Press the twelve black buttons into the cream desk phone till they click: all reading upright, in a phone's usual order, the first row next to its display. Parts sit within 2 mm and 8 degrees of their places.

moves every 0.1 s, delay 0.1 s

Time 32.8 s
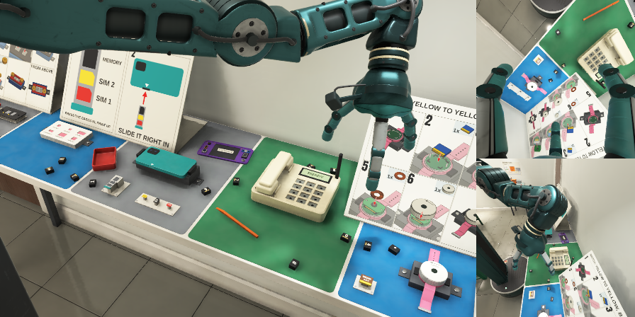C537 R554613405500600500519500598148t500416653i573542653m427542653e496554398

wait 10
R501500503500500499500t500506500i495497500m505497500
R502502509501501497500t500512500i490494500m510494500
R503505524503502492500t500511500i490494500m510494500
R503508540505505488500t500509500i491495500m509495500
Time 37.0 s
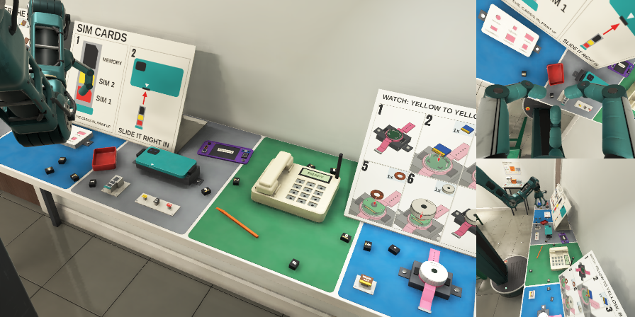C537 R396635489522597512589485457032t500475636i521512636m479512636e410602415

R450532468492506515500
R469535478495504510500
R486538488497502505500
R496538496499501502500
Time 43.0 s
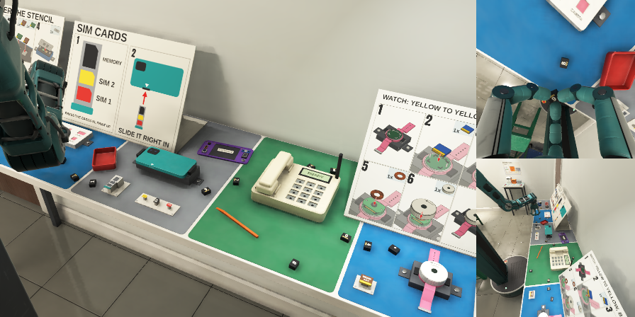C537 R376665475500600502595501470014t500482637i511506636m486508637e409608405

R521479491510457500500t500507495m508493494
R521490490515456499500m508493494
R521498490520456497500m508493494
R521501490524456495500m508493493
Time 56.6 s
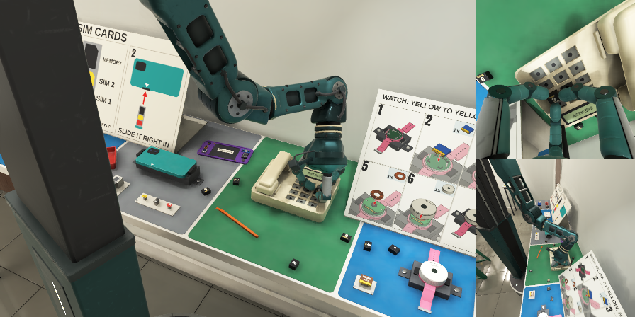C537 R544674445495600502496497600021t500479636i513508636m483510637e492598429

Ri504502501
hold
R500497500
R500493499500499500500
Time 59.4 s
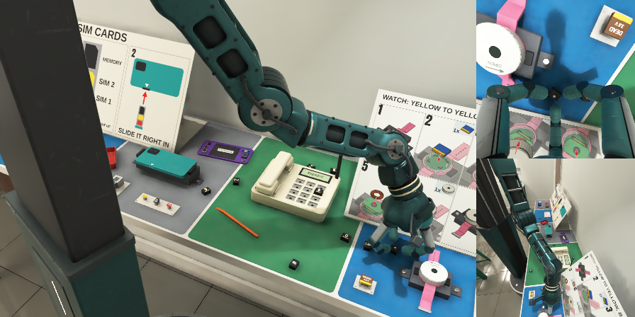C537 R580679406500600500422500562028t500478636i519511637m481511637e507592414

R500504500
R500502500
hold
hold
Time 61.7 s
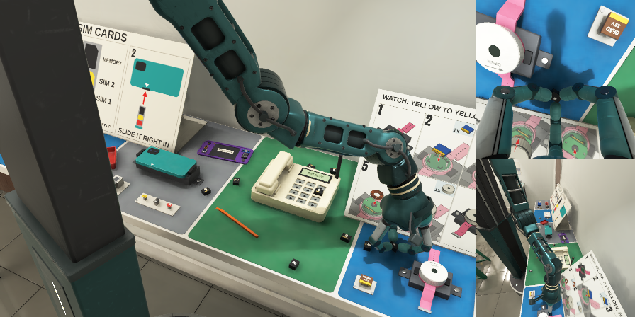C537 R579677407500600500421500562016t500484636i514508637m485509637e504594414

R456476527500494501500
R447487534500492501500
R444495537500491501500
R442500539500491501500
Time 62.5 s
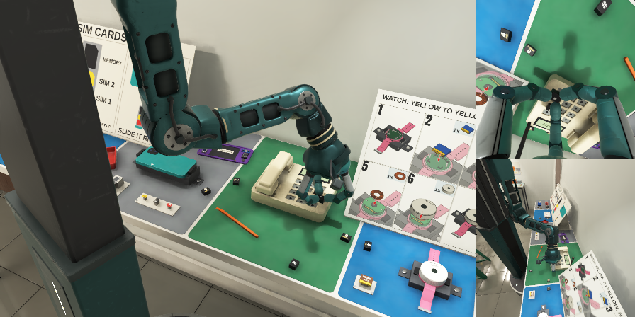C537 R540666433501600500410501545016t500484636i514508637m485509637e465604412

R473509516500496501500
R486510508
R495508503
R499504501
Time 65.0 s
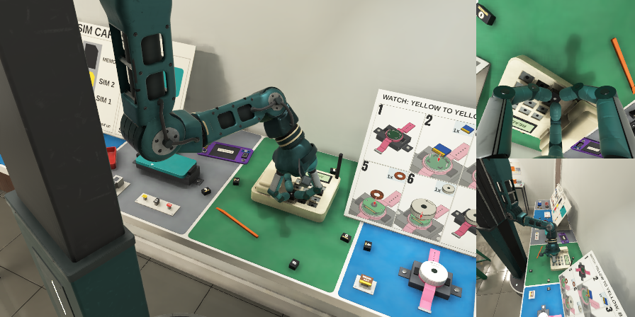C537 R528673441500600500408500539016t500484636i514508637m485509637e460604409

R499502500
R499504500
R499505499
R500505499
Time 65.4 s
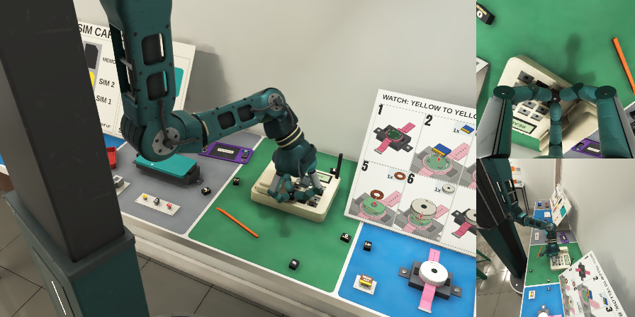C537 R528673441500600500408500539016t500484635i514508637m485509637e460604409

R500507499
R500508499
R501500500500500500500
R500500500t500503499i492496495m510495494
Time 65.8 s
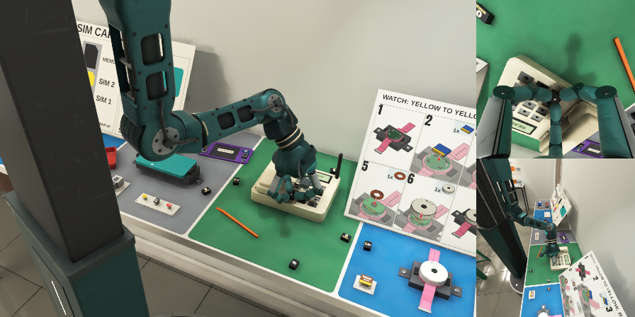C537 R528674441500600500408500539017t500484635i514508636m485509636e460604409

hold
hold
hold
hold
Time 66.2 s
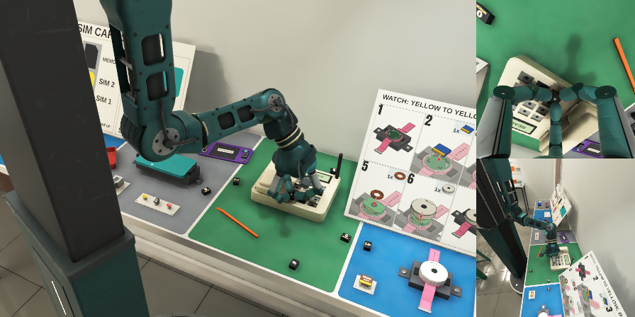C537 R528674441500600500408500539016t500484635i514508636m485509636e460604409

Rt500503499i493497495m508495495
R499500499t500501499i497499498m504498498
Rt500499500i501500500m499500500
hold
Rt500498500i502501500m498501500
R500500500t500497500i503502500m498501500
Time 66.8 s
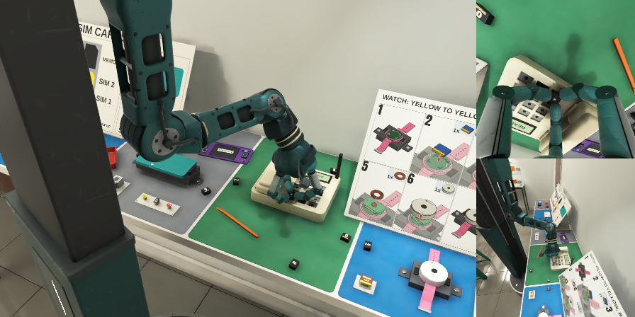C537 R528674441500600500408500539018t500483635i514508636m484509636e460604409

Rt500498500m498501500
Rm498501500
Ri501501500m499500500
R500497501t500499501
R498492501500499500500
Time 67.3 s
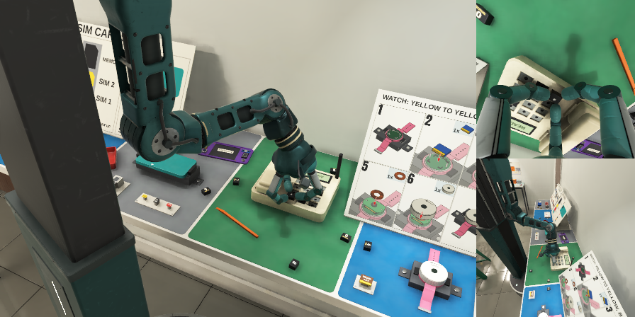C537 R528674441500600500408500539023t500481635i517510636m482511636e460604409

R493483506500496501500t500499501
R486474512500491500500t500498500i502501500m499500500
R473475523500484500500t500495500i504502500m497502500
R459482532500477500500
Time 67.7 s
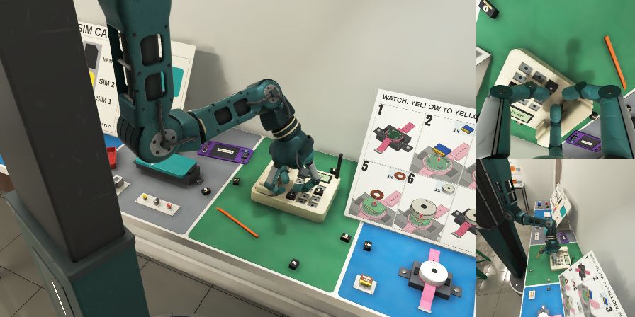C537 R525667443500600500406500533024t500480636i518510636m482511636e458604407

R450490539500470501500
R445495542500467501500
R443498541500465501500
R441500538501464501500
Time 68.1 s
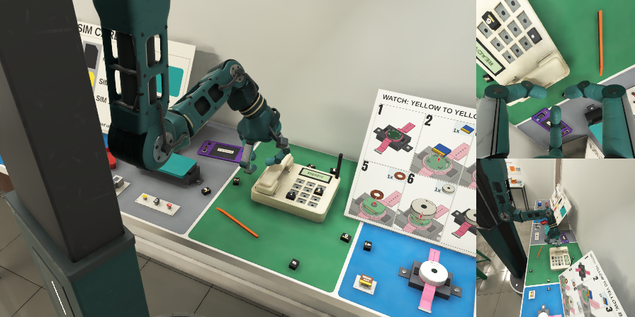C537 R506662458501600499400501495032t500476636i521512636m479512636e457603400

R441502534501464501500
R440503531501465501500
R437503527500465502500
R436502521500464502500
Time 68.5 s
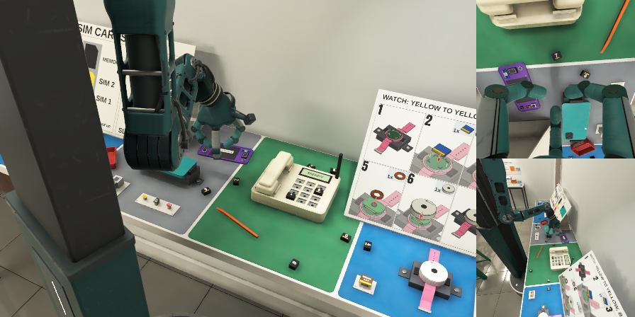C537 R482662473502600499416501447032t500475636i521512636m479512636e463603398

R434502515500464502500
R433502509501464502500
R433501502500465501500
R433500496500465501500
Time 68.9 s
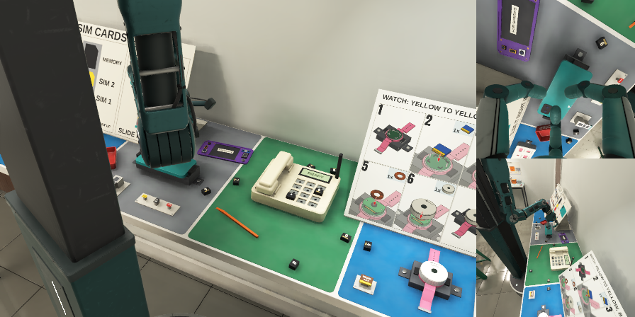C537 R455663480501600500453500412032t500475636i521512636m479512636e467604402

R431500492500464502500
R429500489500464502500
R429502485500465501500
R429504482500465501500
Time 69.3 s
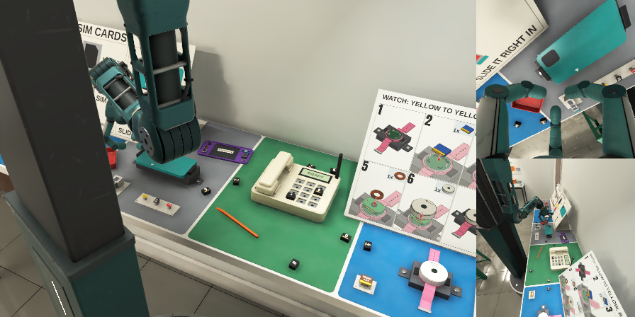C537 R427662477501600500502500400032t500475636i521512636m479512636e467604407

R433512481499467502500
R441520482499471502500
R456525486499479501500
R472526492499486501500
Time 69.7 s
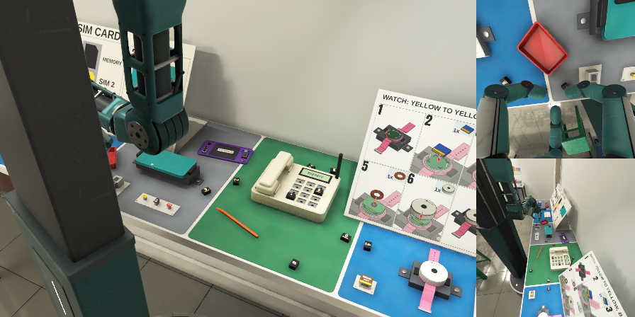C537 R400667470501600501546500411032t500475636i521512636m479512636e460604414

R486520497500493501500
R495512499
R498505500
R500502501500500501500
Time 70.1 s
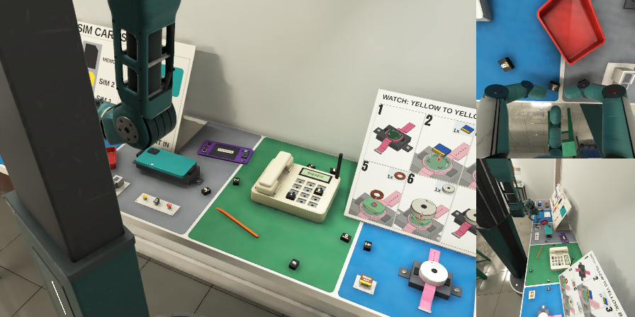C537 R392675468501600500557500418032t500475636i521512636m479512636e455604417

hold
hold
hold
R500501500
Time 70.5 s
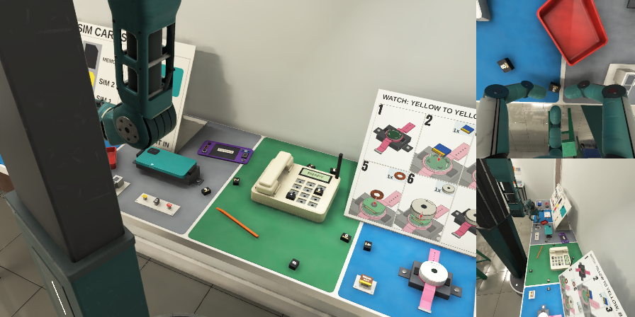C537 R392676468500600500557500418032t500475636i521512636m479512636e455604417

R500503501
R500505501
R500506502
R500506502
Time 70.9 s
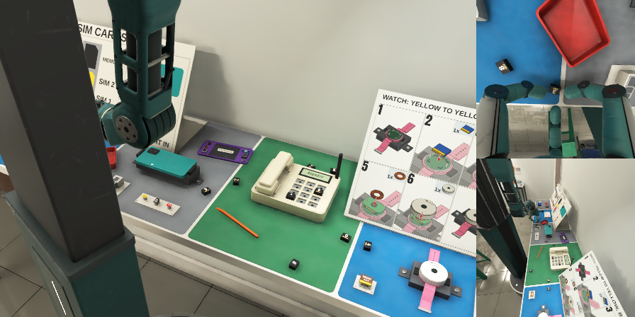C537 R392677468500600500557500418032t500475636i521512636m479512636e455604417

R500506501
R501505500
R501505500
R500505500
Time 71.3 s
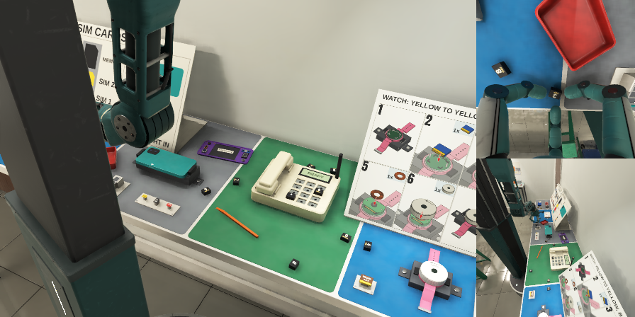C537 R392680469500600500557500418032t500475636i521512636m479512636e454603418

hold
R500502500
hold
R500500500
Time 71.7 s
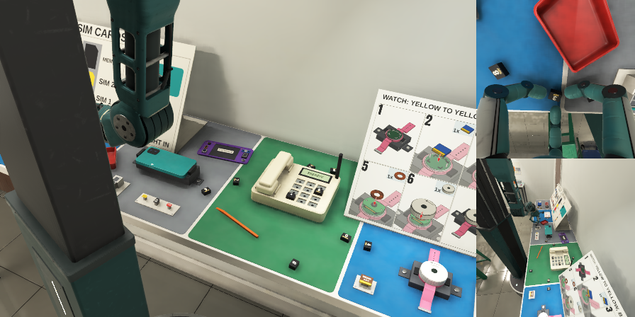C537 R392681469500600500557500418032t500475636i521512636m479512636e454603418

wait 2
Rt500506500i496498500m504498500
hold
Ri496498500m504498500
Rt500503500i496497500m504498500
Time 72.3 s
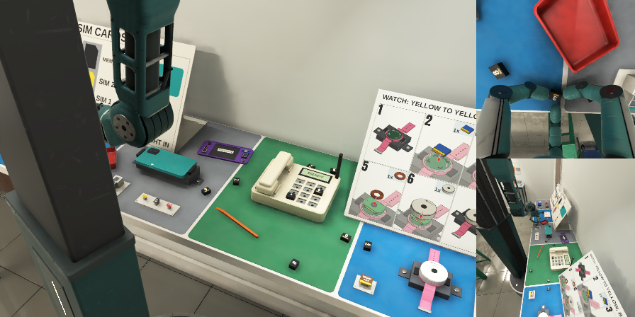C537 R392681469500600500557500418025t500480636i518511636m482511636e454603418

Rt500503500i496498500m504498500
Ri496498500m504498500
Rt500503500i496497500m504497500
Rt500504500i496497500m504498500
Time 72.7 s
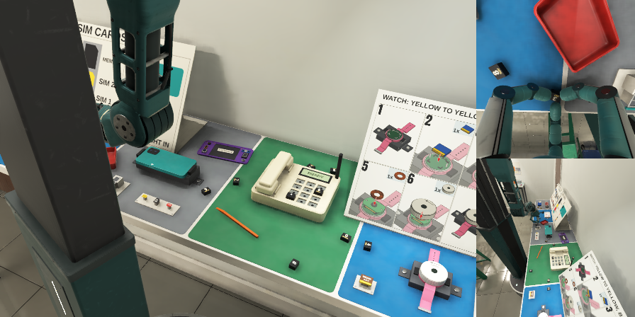C537 R392681469500600500557500418017t500483636i514508637m485508637e454603418

R500500500t500500499i498499498m502499498
Rt500502497i494497495m505497495
Rt500505496i491495493m508495493
Rt500505497
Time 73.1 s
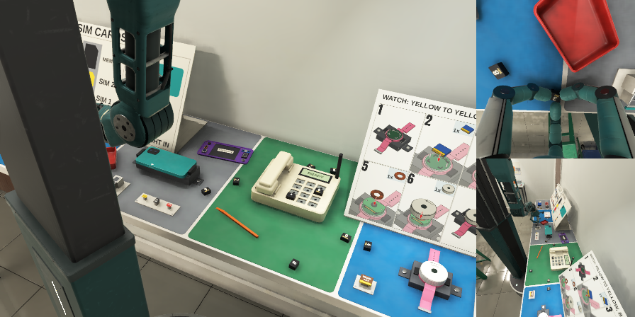C537 R392681469500600500557500418017t500484636i514508637m486508637e454603418

hold
hold
R500496500
R501491501
R506481501500503500500
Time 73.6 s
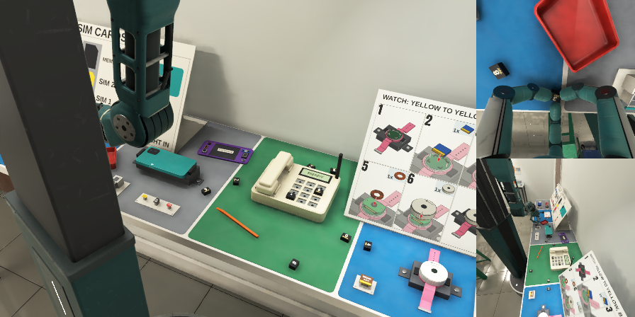C537 R392680469500600500557500418016t500484636i514508637m486508637e454603418

R514470501500507500500
R529462502500514500500
R544460504499521500500
R557466506499528500500
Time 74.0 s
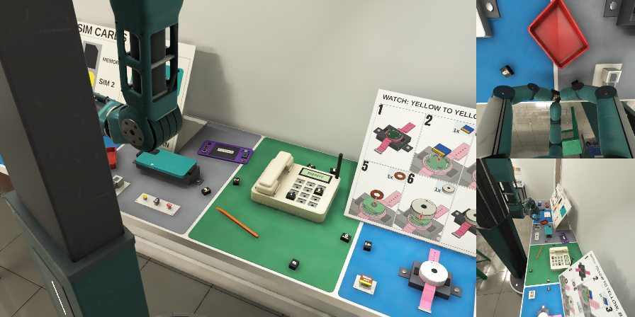C537 R398669469500600501549501413016t500484636i514508637m486508637e459604415

R565475507500533499500
R569486506500535499500
R570495505500535499500
R571499503500536499500
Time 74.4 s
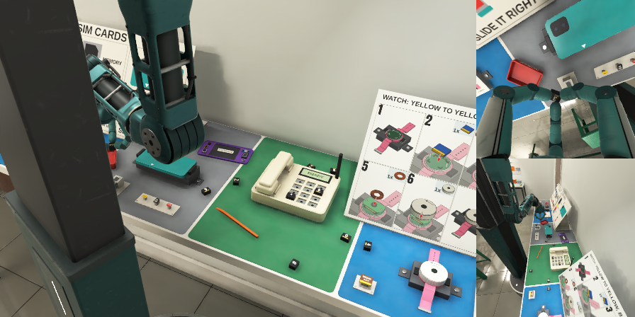C537 R423658472499600500507500400016t500484636i514508637m486508637e469604405

R571500502500536498500
R571500499500535498500
R571500497500535499500
R571500494500536499500
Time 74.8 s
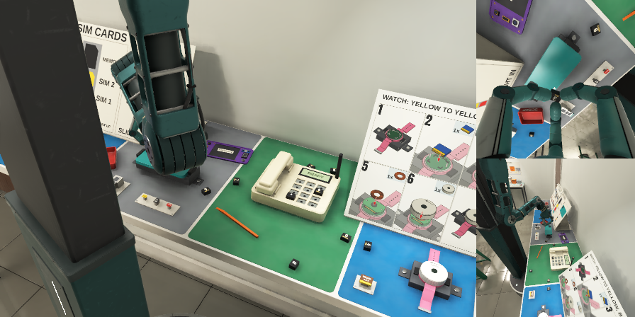C537 R452657472499600500458500409016t500484636i514508637m486508637e470602395

R570501493500536498500
R568501491500535498500
R567501489500535498500
R569502487499535499500
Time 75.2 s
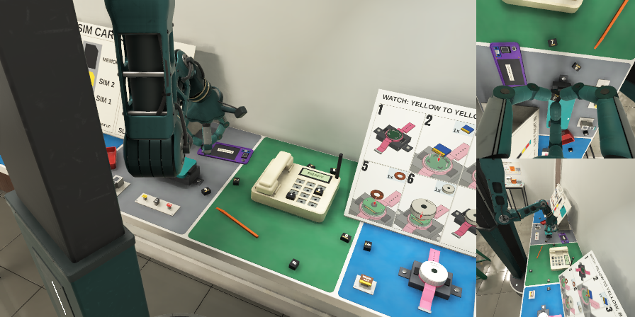C537 R481657469499600500419499441016t500484636i514508637m486508637e462602393

R570502485499535499500
R569502482499535498500
R569502480499536498500
R569502479499536499500
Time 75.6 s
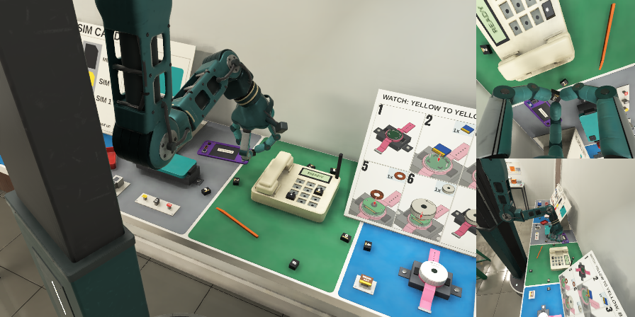C537 R509658462499600500401499487016t500484636i514508637m486508637e459604403

R568503479499535499500
R563509480499531498500
R555516482499527498500
R539521487499520499500
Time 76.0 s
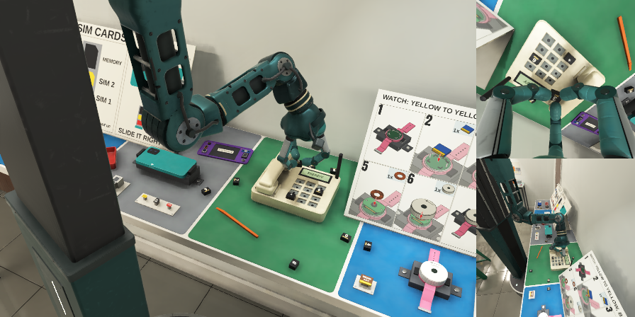C537 R536660454499600500406499535016t500484636i514508637m486508637e470604417

R525523491500513499500
R512518495500506499500
R504510498
hold
